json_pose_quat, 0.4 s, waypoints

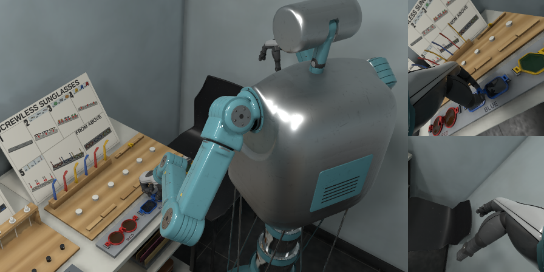R 485 -201 309, 0 0 -100, 100 0 0, 96, tips 15 -12 123, 21 106 124, 4 106 125. L 269 362 43, -7 -7 -100, -82 -56 10, 5, tips 15 -33 123, 16 -61 125, 7 -45 63. Base. Camera -757 772 1264, 66 -38 -65, -45 -89 7
{"right": {"position": [0.485, -0.201, 0.309], "rotation": [0.000, -0.707, -0.707, 0.000], "gripper": 0.096, "thumb": [0.015, -0.012, 0.123], "index": [0.021, 0.106, 0.124], "middle": [0.004, 0.106, 0.125]}, "left": {"position": [0.269, 0.362, 0.043], "rotation": [0.047, 0.884, -0.464, -0.015], "gripper": 0.005, "thumb": [0.015, -0.033, 0.123], "index": [0.016, -0.061, 0.125], "middle": [0.007, -0.045, 0.063]}, "base": [0.000, 0.000, 0.000]}

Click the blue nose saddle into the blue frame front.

{"left": {"position": [0.268, 0.360, 0.038], "rotation": [0.038, 0.882, -0.469, -0.011], "gripper": 0.000, "thumb": [0.016, -0.041, 0.121], "index": [0.017, -0.053, 0.122]}}
